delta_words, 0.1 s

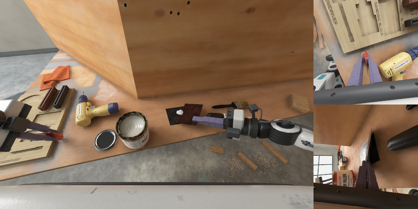R 178 416 242, -79 44 42, 39 90 -21, 0. L -405 386 156, -2 98 20, -7 -20 98, 15. Base. Head 0 52. Camera 1365, 0 78 62, 100 0 0

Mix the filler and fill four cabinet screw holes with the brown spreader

R right 4 down 2 near 2 tipaway 0 close 1 L left 2 down 2 away 1 tipnear 1 cw 22 close 5 B500500500
